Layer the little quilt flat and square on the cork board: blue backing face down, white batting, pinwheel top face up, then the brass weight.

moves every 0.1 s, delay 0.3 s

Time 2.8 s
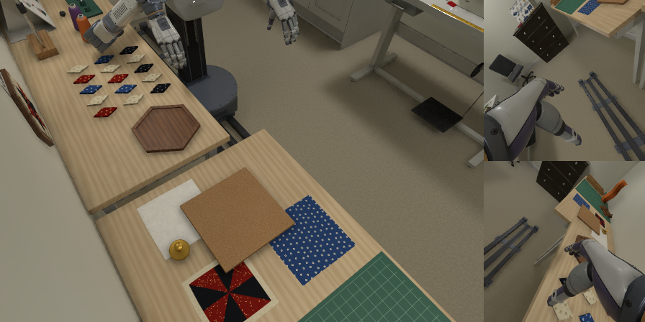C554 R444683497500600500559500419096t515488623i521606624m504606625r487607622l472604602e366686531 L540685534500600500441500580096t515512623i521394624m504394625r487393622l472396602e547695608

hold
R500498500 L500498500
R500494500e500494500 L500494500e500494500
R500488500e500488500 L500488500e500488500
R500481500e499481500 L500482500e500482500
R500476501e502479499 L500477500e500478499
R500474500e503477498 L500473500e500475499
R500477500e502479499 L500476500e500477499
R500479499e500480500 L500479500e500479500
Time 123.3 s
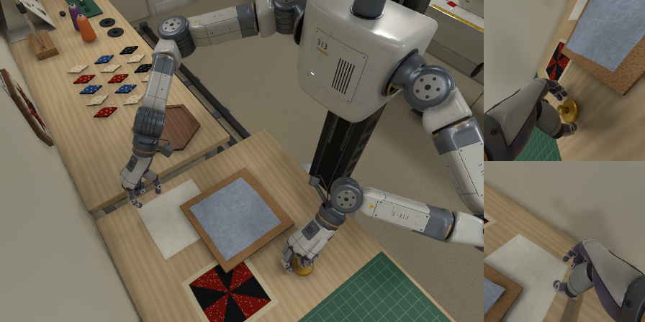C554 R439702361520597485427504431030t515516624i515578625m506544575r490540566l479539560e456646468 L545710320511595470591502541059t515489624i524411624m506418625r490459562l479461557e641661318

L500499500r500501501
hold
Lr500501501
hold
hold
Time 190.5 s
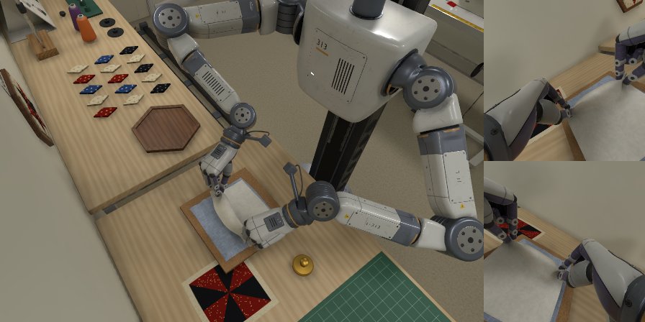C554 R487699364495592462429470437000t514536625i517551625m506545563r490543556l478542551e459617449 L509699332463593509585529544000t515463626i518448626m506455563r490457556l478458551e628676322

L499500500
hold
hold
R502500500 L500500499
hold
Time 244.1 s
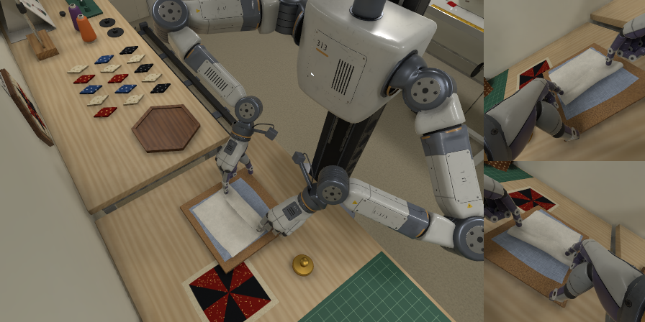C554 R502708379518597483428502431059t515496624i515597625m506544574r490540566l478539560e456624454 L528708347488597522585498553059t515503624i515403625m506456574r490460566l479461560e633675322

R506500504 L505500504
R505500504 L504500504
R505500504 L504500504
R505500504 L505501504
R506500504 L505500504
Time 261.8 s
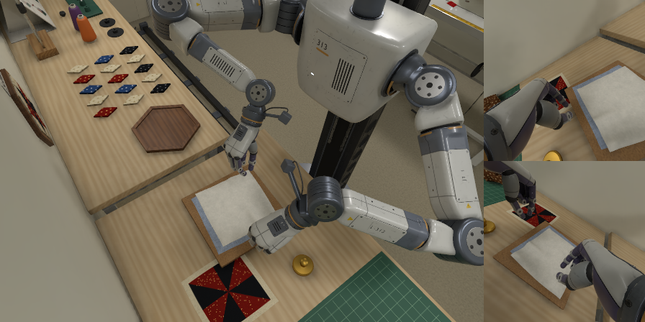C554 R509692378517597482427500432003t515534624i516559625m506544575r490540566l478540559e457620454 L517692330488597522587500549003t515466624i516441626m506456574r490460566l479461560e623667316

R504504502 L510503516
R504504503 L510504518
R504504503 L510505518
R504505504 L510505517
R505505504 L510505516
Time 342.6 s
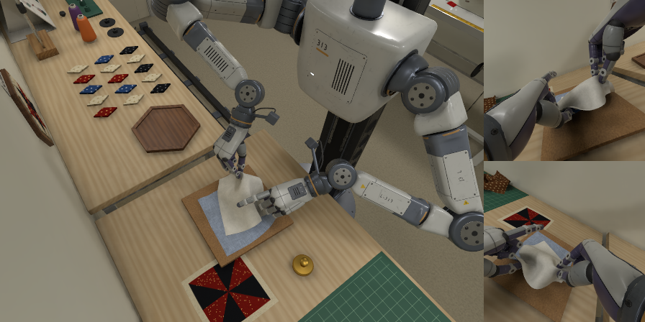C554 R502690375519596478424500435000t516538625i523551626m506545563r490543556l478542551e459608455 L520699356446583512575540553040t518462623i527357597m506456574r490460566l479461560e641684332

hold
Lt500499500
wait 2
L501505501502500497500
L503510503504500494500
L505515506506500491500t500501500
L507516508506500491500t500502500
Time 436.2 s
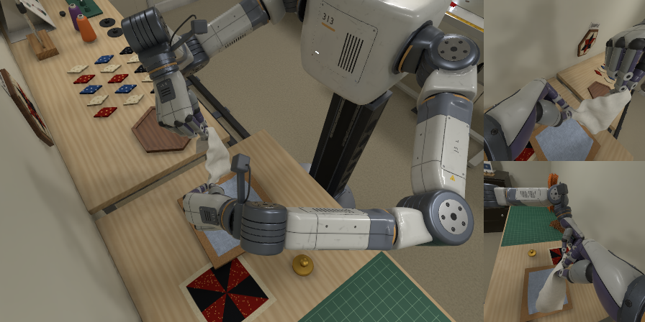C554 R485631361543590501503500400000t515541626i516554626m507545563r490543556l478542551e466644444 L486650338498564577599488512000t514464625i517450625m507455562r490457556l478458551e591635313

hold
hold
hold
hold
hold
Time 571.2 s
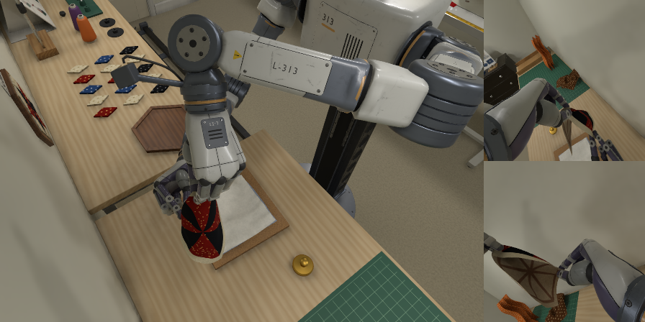C554 R475649323541496409410486460000t515539625i517552626m506543569r490541561l478540555e497682451 L488613313477597491458499591000t515461624i516446625m506456565r490458558l478458552e570577328

R496494507510499505500 L504506497501509504500
R496494507510499505500 L504506497501509504500
R497494507511500505500 L504507497501509504500
R497493507511500506500 L504508497501509504500
R497494507511500505500 L503507497501509504500
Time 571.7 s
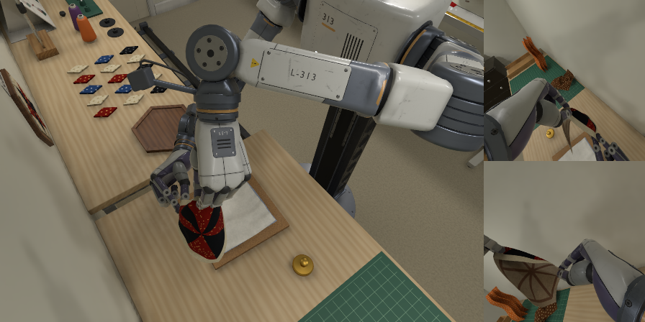C554 R473647326542513410411486457000t515539625i517552626m506543569r490541561l478540555e491679454 L489616312470595495471495596000t515461624i516446625m506456565r490458558l478458552e578577323

R497494506510499505500 L503506497501509504500
R497494506511499505500 L503506497501509504500e516512489
R497494506511499506500 L504506497501509504500
R497493506511500506500 L504507497500509504500
R498494506510499505500 L504507498500509504500
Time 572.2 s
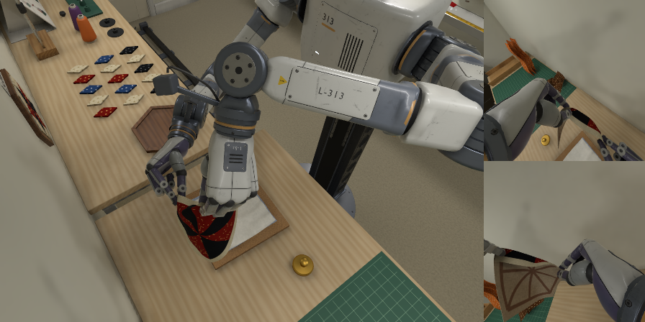C554 R472645329540531414412486454000t515539625i517552626m506543569r490541561l478540555e483673455 L491619310464593501485493599000t515461624i516446625m506456565r490458558l478458552e586581318

R498494506510499505500 L503507498501509504500
R497493506511499505500 L503507498501509504500
R498492504511500505500 L502508498501509504500
R498493504511500505500 L503508498501509504500
R499493504511500506500 L503508498501509504500
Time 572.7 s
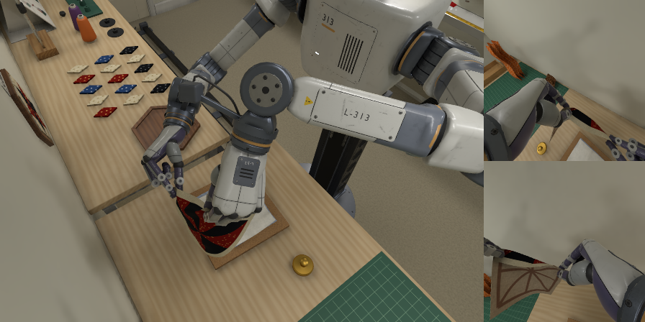C554 R470643333537551422414487450000t515539625i517552626m506543569r490541561l478540555e475665454 L492622309458590509502491600000t515461624i516446625m506456565r490458558l478458552e594586313

R499492504511499506500 L502508499501509504500
R499492503511499505500 L501509500500509504500
R498492503511499505500 L501508499500509504500
R499492503511500505500e494483489 L501509499501509504500
R500492503511500505500 L501509499501510504500
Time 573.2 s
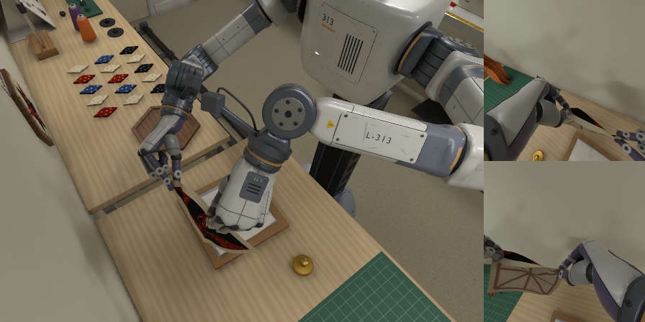C554 R470640335532566432415488448000t515539625i517552626m506543569r490541561l478540555e470656451 L493626309455588516516491598000t515461624i516446625m506456565r490458558l478458552e601591310

R501492503511499505500 L501509499501510504500
R500493503511499506500 L500509500501509504500
R500493503511499506500 L500509501501509504500
R500493502510500505500 L500509501501509504500
R500492502510500505500 L501509500501509504500
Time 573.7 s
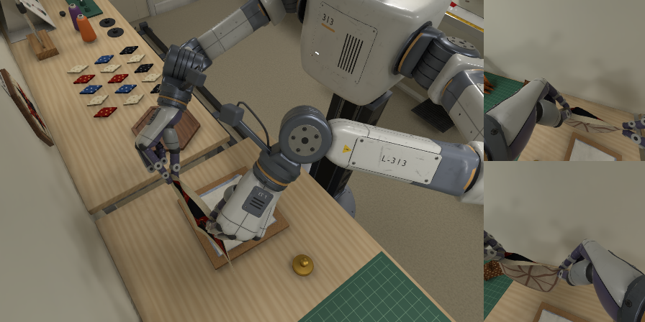C554 R469636337526581447417491445000t515539625i517552626m506543569r490541561l478540555e467647446 L493630309452584525534491594000t515461624i516446625m506456565r490458558l478458552e607596308

R501492501511500505500 L500509501500509504500e509505499
R502492501511499506500 L500509501500509504500
R502493501511499506500 L499509502501509504500
R502493501511500505500 L500509501501509504500
R502493500511500505500 L500509501501509504500
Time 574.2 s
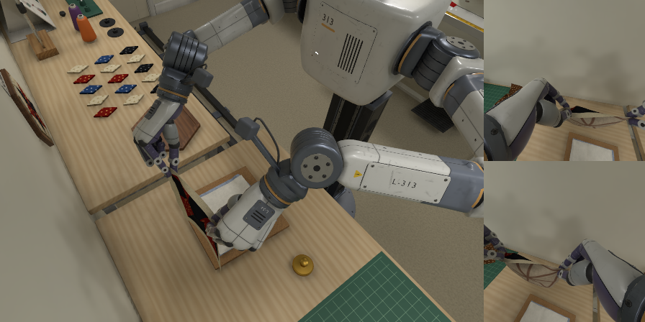C554 R469634339519590461418493444000t515539625i517552626m506543569r490541561l478540555e465637440 L493634310451581532547493588000t515461624i516446625m506456565r490458558l478458552e612600307

R502492499510500505500 L499509501501509504500
R502493499510499505500 L498509502501509504500
R502493499511499505500e501472490 L498509502501509504500
R502493499511499505500e500466492 L498509503500509504500
R502493499510500506500e500464493 L498508502500508504500
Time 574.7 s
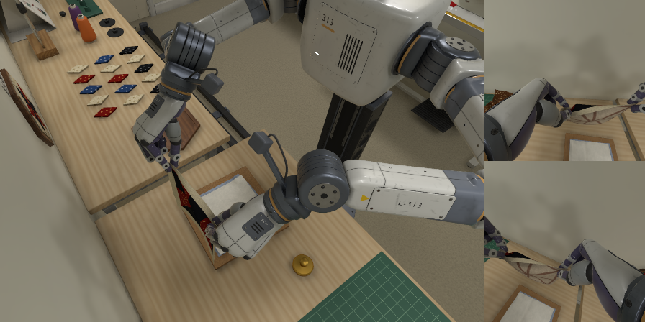C554 R470630340511597478419496442000t515539625i517552626m506543569r490541561l478540555e466627433 L493638311452577541560495580000t515461624i516446625m506456565r490458558l478458552e614605307

R503495499509500505500 L498508503501508503500
R503496499508500504500e503478493 L498506503501507503500
R502497499506500503500 L497504502500505502500
R501498500504500502500e502486497 L499503502500503502500
hold
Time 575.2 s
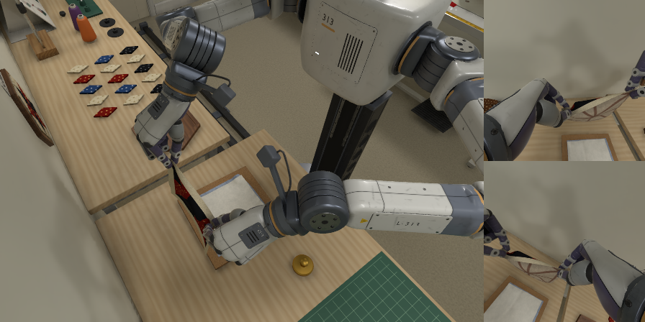C554 R471628340503600495419499441000t515539625i517552626m506543569r490541561l478540555e467613429 L492642313454574549571498570000t515461624i516446625m506456565r490458558l478458552e615609307

R500499500501500500500 L500501501
hold
hold
hold
hold
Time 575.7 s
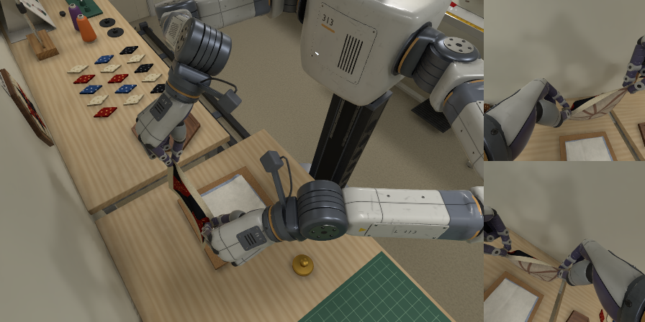C554 R471627340500600500419500441000t515539625i517552626m506543569r490541561l478540555e468610428 L491643313454573550574500567000t515461624i516446625m506456565r490458558l478458552e615610307

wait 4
Ll501501501
Lt500501500i500499500m500500502r500501502l501501502
Lt500511501i499488501m500502504r500501505l501501504
Lt500518501i499481501m500499505l500501503
Lt500517500i499483500m500500504r500500504
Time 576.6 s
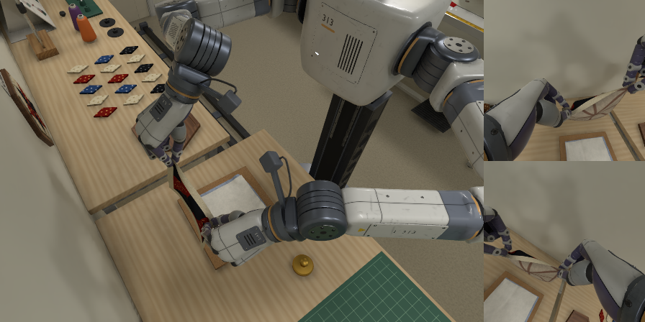C554 R471627340500600500419500441000t515539625i517552626m506543569r490541561l478540555e468610428 L491643313454573551574500567000t515461624i516446625m506456565r490458559l479459553e615610307

Ll500500502
Lm500500502r500500502l500500502
Lt500501500m500500504
Lm500500503r500501501l500500502
Lr500501501
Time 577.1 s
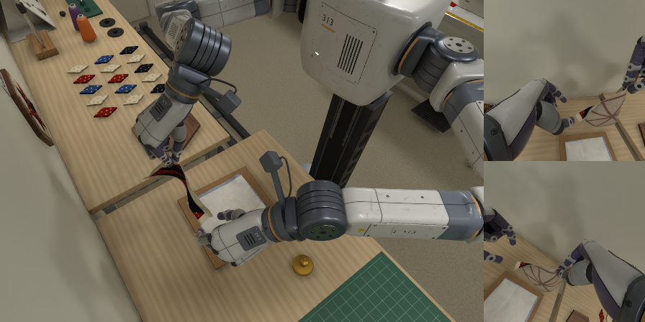C554 R471627340500600500419500441000t515539625i517552626m506543569r490541561l478540555e468610428 L491643313454573551574500567023t515480624i515427625m506457571r490459564l479460557e615610307

Ll500501501
hold
hold
hold
hold
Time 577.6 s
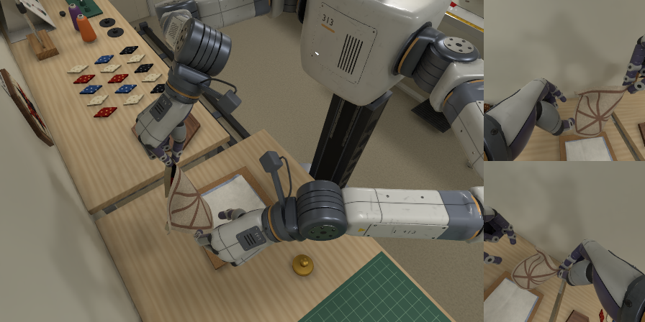C554 R471627340500600500419500441000t515539625i517552626m506543569r490541561l478540555e468610428 L491643313454573551574500567024t515481624i515426625m506457574r490460566l478461560e615610307

L502499495501501500500
L505498490502502502500
L508498484504503504500
L510500482506504505500
R500500500 L511503483508505506500
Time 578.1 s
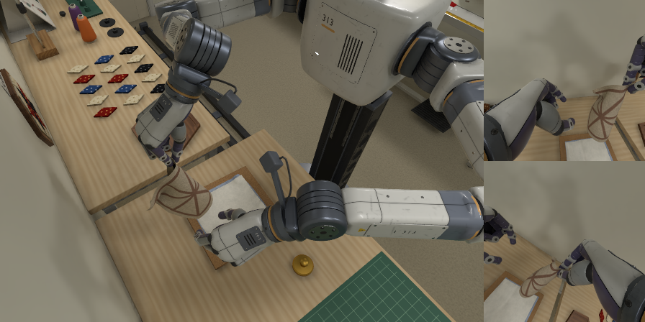C554 R471627340500600500419500441000t515539625i517552626m506543569r490541561l478540555e468610428 L492643312454573551575500567024t515481624i515426625m506457574r490460566l478461560e616611307

L511507485510504508500
L509511488510504508500
L508513490510503507500
L505512492508502506500
L504511495506501505500
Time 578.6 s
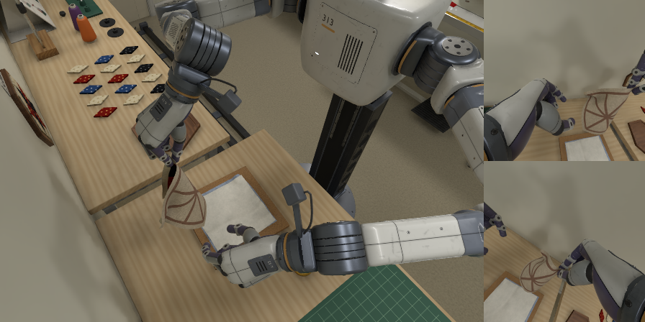C554 R471627340500600500419500441000t515539625i517552626m506543569r490541561l478540555e468610429 L496644305451561563579500562024t515481624i515426625m506457574r490460566l478461560e620620307

L501506497
hold
L500500500
hold
hold
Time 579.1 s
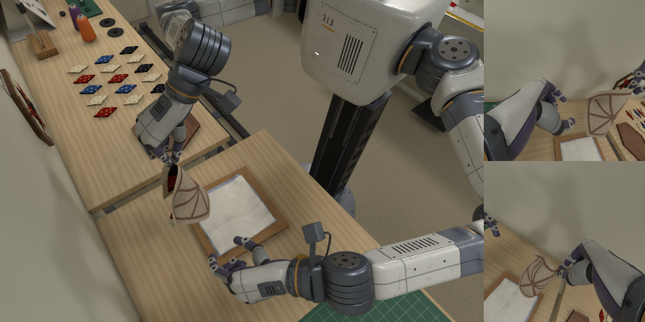C554 R471627340500600500419500441000t515539625i517552626m506543569r490541561l478540555e468610428 L498648302449550570580500559024t515481624i515426625m506457574r490460566l478461560e621627308

L500500500
hold
hold
hold
hold
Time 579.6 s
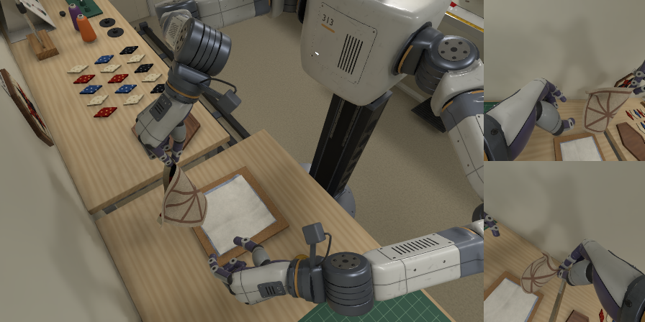C554 R471627340500600500419500441000t515539625i517552626m506543569r490541561l478540555e468610428 L498648303449550570580500559024t515481624i515426625m506457574r490460566l478461560e621627308

hold
hold
hold
hold
hold
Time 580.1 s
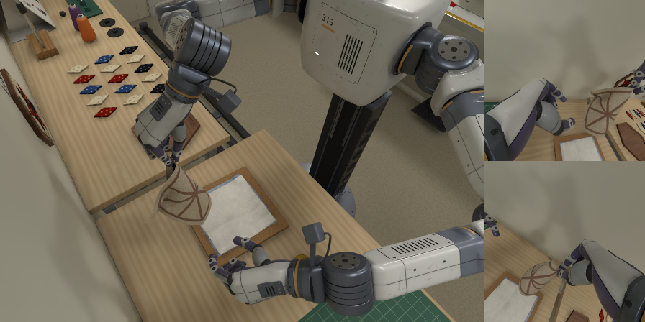C554 R471627340500600500419500441000t515539625i517552626m506543569r490541561l478540555e468610428 L498648303449550570580500559024t515481624i515426625m506457574r490460566l478461560e621627308

hold
hold
hold
hold
hold
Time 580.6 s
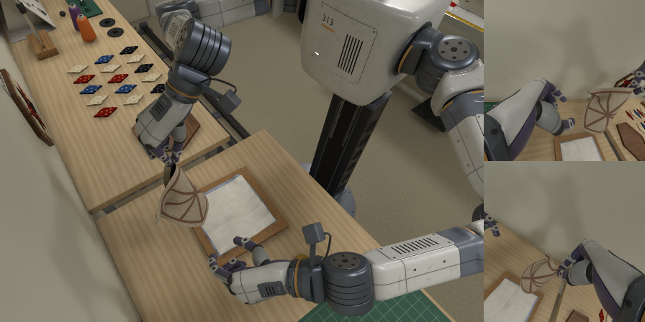C554 R471627340500600500419500441000t515539625i517552626m506543569r490541561l478540555e468610428 L498648303449550570580500559024t515481624i515426625m506457574r490460566l478461560e621627308

hold
hold
hold
hold
hold
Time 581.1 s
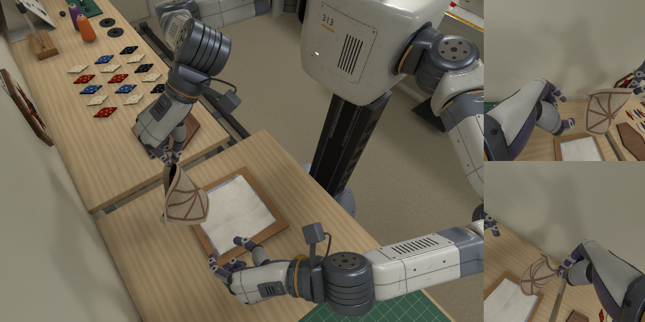C554 R471627340500600500419500441000t515539625i517552626m506543569r490541561l478540555e468610428 L498648303449550570580500559024t515481624i515426625m506457574r490460566l478461560e621627308

hold
hold
hold
hold
hold
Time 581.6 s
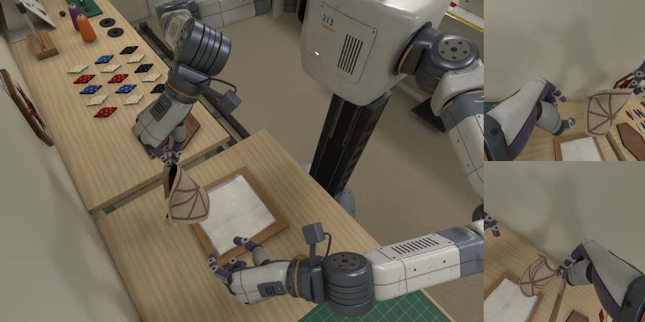C554 R471627340500600500419500441000t515539625i517552626m506543569r490541561l478540555e468610428 L498648303449550570580500559024t515481624i515426625m506457574r490460566l478461560e621627308

hold
hold
hold
hold
hold
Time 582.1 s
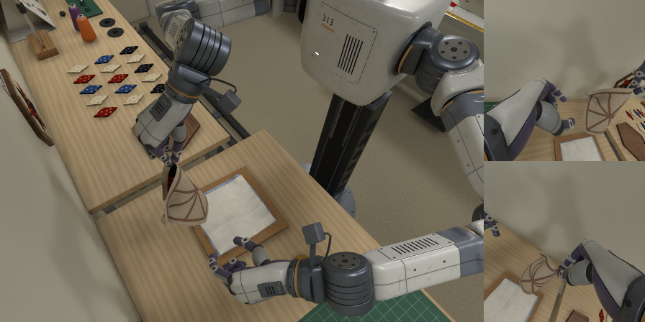C554 R471627340500600500419500441000t515539625i517552626m506543569r490541561l478540555e468610428 L498648303449550570580500559024t515481624i515426625m506457574r490460566l478461560e621627308

hold
hold
hold
hold
hold
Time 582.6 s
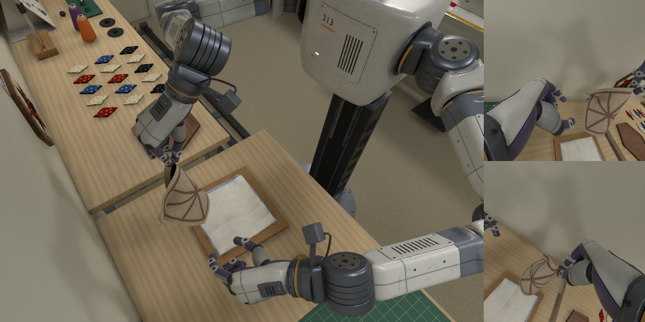C554 R471627340500600500419500441000t515539625i517552626m506543569r490541561l478540555e468610428 L498648303449550570580500559024t515481624i515426625m506457574r490460566l478461560e621627308

hold
hold
hold
hold
hold
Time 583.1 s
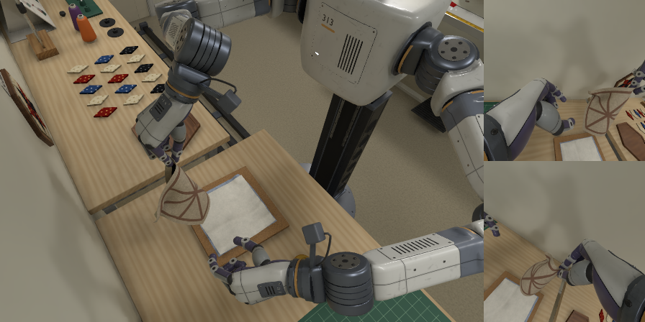C554 R471627340500600500419500441000t515539625i517552626m506543569r490541561l478540555e468610428 L498648303449550570580500559024t515481624i515426625m506457574r490460566l478461560e621627308

hold
hold
hold
hold
hold
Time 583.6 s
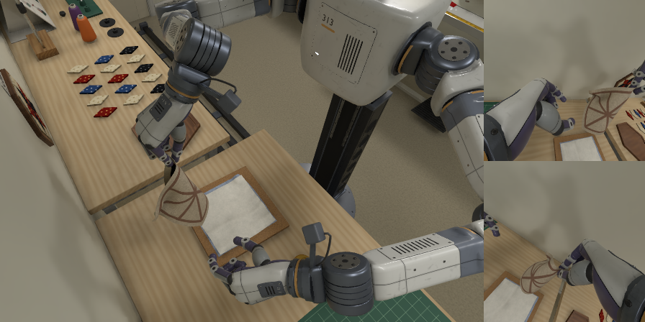C554 R471627340500600500419500441000t515539625i517552626m506543569r490541561l478540555e468610428 L498648303449550570580500559024t515481624i515426625m506457574r490460566l478461560e621627308

hold
hold
hold
hold
hold
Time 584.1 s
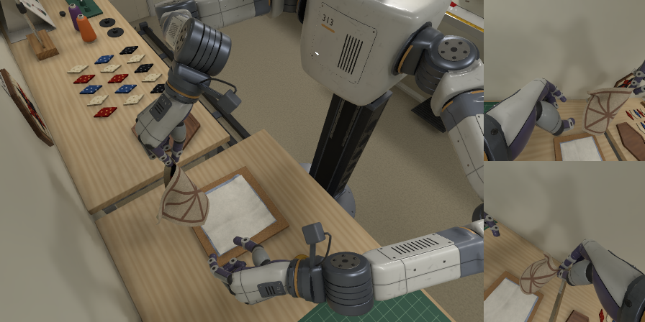C554 R471627340500600500419500441000t515539625i517552626m506543569r490541561l478540555e468610428 L498648303449550570580500559024t515481624i515426625m506457574r490460566l478461560e621627308

hold
hold
hold
hold
hold
